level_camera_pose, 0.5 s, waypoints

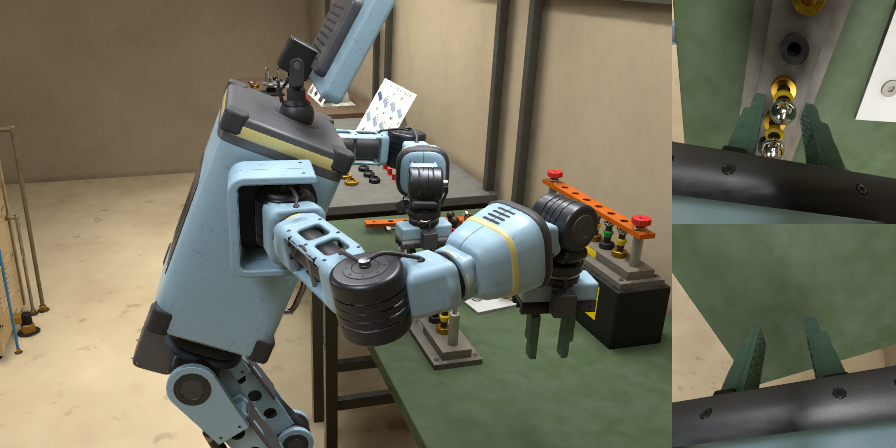R 322 551 909, 0 100 1, 100 0 7, 38. L 186 634 1356, 1 100 0, 97 -1 23, 35. Base. Camera 731, 0 36 93, 100 0 0
R580638477500600501600500507038 L546659589501600500597499523035 B500500500

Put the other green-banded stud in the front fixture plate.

L553649602500600501597499524035
